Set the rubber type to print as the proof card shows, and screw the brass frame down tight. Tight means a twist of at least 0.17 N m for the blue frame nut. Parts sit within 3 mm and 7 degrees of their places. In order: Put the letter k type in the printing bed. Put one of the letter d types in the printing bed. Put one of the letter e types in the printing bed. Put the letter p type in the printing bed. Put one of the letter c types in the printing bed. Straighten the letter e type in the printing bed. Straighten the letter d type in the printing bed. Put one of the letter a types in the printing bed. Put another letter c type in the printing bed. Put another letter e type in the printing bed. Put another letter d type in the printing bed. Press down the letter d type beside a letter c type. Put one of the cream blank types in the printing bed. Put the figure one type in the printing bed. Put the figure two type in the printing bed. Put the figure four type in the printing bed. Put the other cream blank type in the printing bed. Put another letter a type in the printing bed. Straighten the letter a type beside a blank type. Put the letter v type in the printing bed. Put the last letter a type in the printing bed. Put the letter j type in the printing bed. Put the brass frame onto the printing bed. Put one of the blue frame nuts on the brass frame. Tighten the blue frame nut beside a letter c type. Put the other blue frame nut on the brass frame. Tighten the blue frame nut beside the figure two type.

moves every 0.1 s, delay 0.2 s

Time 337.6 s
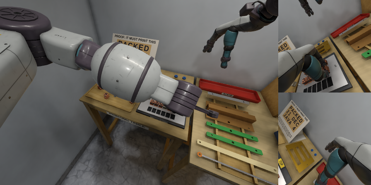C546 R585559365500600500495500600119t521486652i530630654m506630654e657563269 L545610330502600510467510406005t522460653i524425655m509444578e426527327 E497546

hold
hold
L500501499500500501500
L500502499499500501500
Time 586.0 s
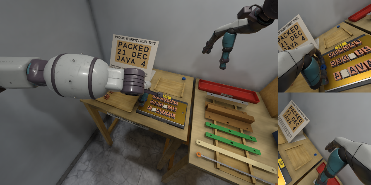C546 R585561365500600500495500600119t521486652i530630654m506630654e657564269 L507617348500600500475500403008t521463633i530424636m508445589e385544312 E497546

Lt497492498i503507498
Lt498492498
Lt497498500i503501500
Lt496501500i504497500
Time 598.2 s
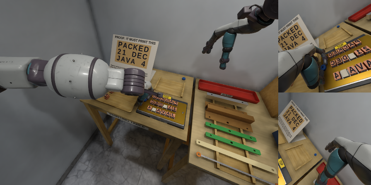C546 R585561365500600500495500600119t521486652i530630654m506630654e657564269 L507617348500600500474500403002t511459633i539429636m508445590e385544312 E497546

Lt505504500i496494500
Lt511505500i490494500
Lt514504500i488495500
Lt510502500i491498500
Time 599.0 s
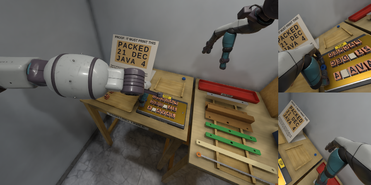C546 R585561365500600500495500600119t521486652i530630654m506630654e657564269 L507617348500600500475500403011t524465633i527421635m508445590e385544312 E497546

Lt498495498i502505498
Lt497495498i503505498
Lt496494499i504506498
Lt495494499i504506498
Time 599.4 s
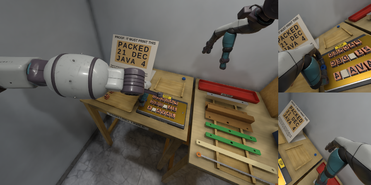C546 R585561365500600500495500600119t521486652i530630654m506630654e657564269 L507617348500600500475500403008t523463633i528424636m508445590e385544312 E497546

Lt495493499i504507498
Lt496492498i504507498
Lt497492498i503507498
Li501506498
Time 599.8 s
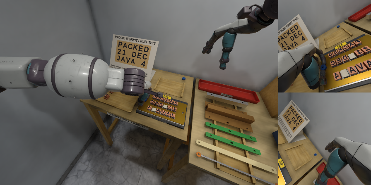C546 R585561365500600500495500600119t521486652i530630654m506630654e657564269 L507617348500600500475500403004t515461633i535427636m508445590e385544312 E497546

Lt497499500i503500500
Lt496502500i504497500
Li503496500
Lt502504500i498495500
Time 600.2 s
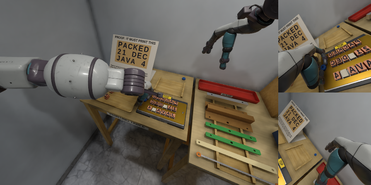C546 R585561365500600500495500600119t521486652i530630654m506630654e657564269 L507617348500600500475500403002t511460633i539428635m508445590e385544312 E497546

Lt509504500i492494500
Lt513505500i488494500
Lt511503500i489497500
Lt507500500i494501500
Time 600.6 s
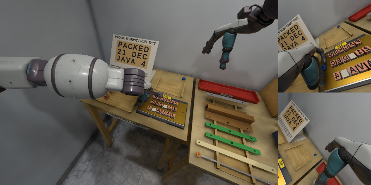C546 R585561365500600500495500600119t521486652i530630654m506630654e657564269 L507617348500600500475500403010t515464633i535421635m508445590e385544312 E497546

Lt503496499i498505499
Lt501494499i500508499
Lt499494499
Li501505499
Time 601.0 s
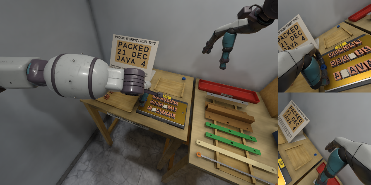C546 R585561365500600500495500600119t521486652i530630654m506630654e657564269 L507617348500600500475500403010t524464633i527423635m508445590e385544312 E497546

Lt498495498i503505498
L500501500t497495498i504505498
Lt495494498i504506498
Lt495493499i505507498
Lt495492499i504507498
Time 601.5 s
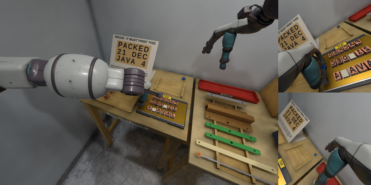C546 R585561365500600500495500600119t521486652i530630654m506630654e657564269 L507617348500600500475500403008t522463633i529424636m508445590e385544312 E497546

Lt496492499i503507498
Lt498492498i501506498
Lt497498500i502501500
Lt496501500i503498500
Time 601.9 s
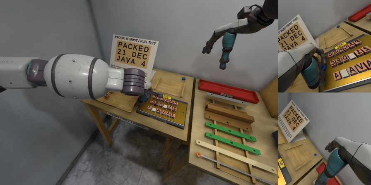C546 R585561365500600500495500600119t521486652i530630654m506630654e657564269 L507617348500600500474500403003t513460633i536428635m508445590e385544312 E497546

Lt496502500i503496500
Lt500503500i501495500
Lt507504500i495494500
Lt513505500i490494500
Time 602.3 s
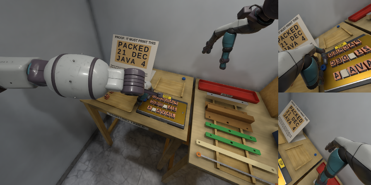C546 R585561365500600500495500600119t521486652i530630654m506630654e657564269 L507617348500600500475500403004t508460633i540427635m508445590e385544312 E497546

Lt513504500i488496500
Lt509501500i492500500
Lt504498499i496504499
Lt501495499i499507499
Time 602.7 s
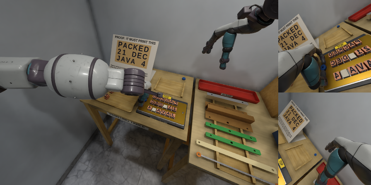C546 R585561365500600500495500600119t521486652i530630654m506630654e657564269 L507617348500600500475500403013t521465633i531420635m508445590e385544312 E497546

Lt500494499i500507499
Lt499495499i501506499
Lt498495499i502505499
Lt497494498i504505498
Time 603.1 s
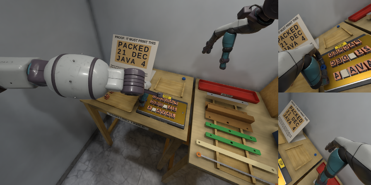C546 R585561365500600500495500600119t521486652i530630654m506630654e657564269 L507617348500600500474500403009t524464633i526423635m508445590e385544312 E497546

Lt496494498i505506498
Lt495493498i505507498
Lt495493498i504507498
Lt496492498i503507498
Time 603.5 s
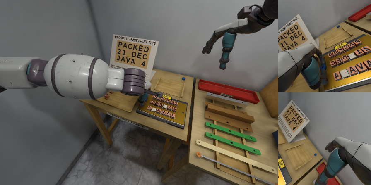C546 R585561365500600500495500600119t521486652i530630654m506630654e657564269 L507617348500600500475500403007t520463633i532425636m508445590e385544312 E497546

Lt497492498i502507498
hold
Lt496499500i503499500
Lt495502500i503496500
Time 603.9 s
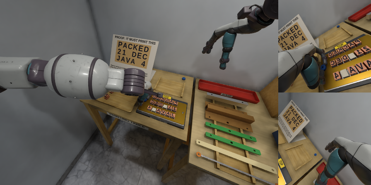C546 R585561365500600500495500600119t521486652i530630654m506630654e657564269 L507617348500600500475500403002t512459633i538429635m508445590e385544312 E497546

Lt497503500
Lt503504500i497495500
Lt510505500i491494500
Lt514504500i488494500
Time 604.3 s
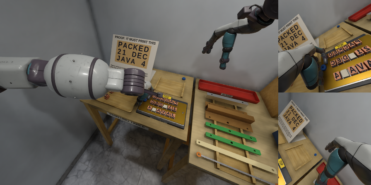C546 R585561365500600500495500600119t521486652i530630654m506630654e657564269 L507617348500600500475500403005t508461633i541426635m508445590e385544312 E497546

Lt511502500i490497500
Lt506499500i495502500
Lt502496499i498506499
Lt501494499i500508499
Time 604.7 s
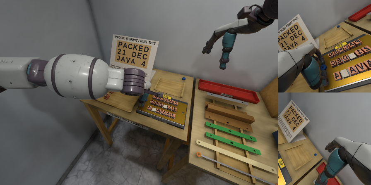C546 R585561365500600500495500600119t521486652i530630654m506630654e657564269 L507617348500600500475500403013t523465633i527419635m508445590e385544312 E497546

Lt500495499
Lt499495499i502505499
Lt497495499i503505498
Lt496495499i504506498
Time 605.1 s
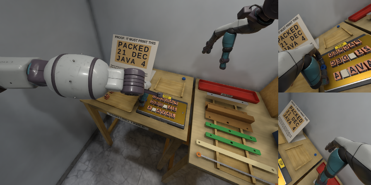C546 R585561365500600500495500600119t521486652i530630654m506630654e657564269 L507617348500600500475500403008t524463633i526424636m508445590e385544312 E497546

Lt496494498i505506498
Lt496493498i505507498
Lt496492498i504507498
Lt496492499i502507498
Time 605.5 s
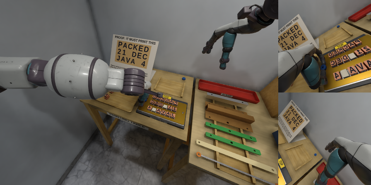C546 R585561365500600500495500600119t521486652i530630654m506630654e657564269 L507617348500600500475500403007t518462633i533425636m508445590e385544312 E497546

Lt498492499i501506498
Lt497498500i503501500
Lt496502500i503497500
Li503496500
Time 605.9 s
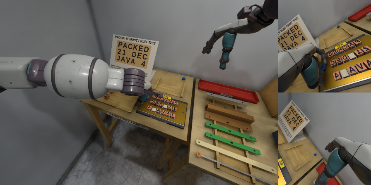C546 R585561365500600500495500600119t521486652i530630654m506630654e657564269 L507617348500600500474500403001t511459633i538429635m508445590e385544312 E497546

Lt501504500i499495500
Lt508504500i494494500
Lt513505500i489494500
Lt513503500i489496500
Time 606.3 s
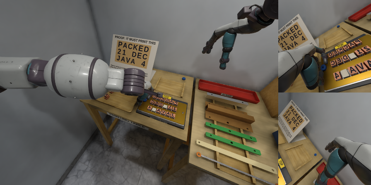C546 R585561365500600500495500600119t521486652i530630654m506630654e657564268 L507617348500600500475500403007t510462633i540424635m508445590e385544312 E497546

Lt508501499i493500499
Lt503497499i497505499
Lt501494499i499508499
Lt499494499i500507499
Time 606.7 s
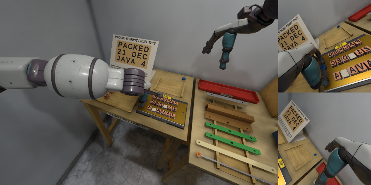C546 R585561365500600500495500600119t521486652i530630654m506630654e657564269 L507617348500600500475500403012t524465633i527420635m508445590e385544312 E497546

Li501505499
Lt498495499i502505499
Lt497495498i504505498
Lt496494498i505506498
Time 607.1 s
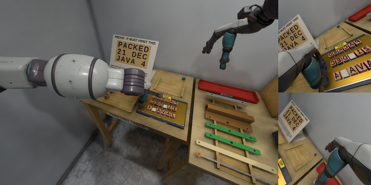C546 R585561365500600500495500600119t521486652i530630654m506630654e657564269 L507617348500600500474500403009t523463633i527424635m508445590e385544312 E497546

Lt495493498i505507498
Lt495492498i504507498
Lt496492499i503507499
Lt498492499
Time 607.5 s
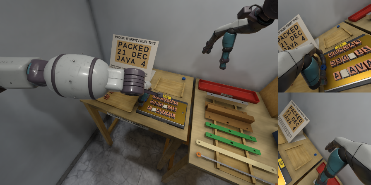C546 R585561365500600500495500600119t521486652i530630654m506630654e657564269 L507617348500600500474500403006t517462633i534426635m508445590e385544312 E497546

Lt497497500i503501500
Lt496500500i503498500
Lt495502500i503496500
Lt498503500i501496500
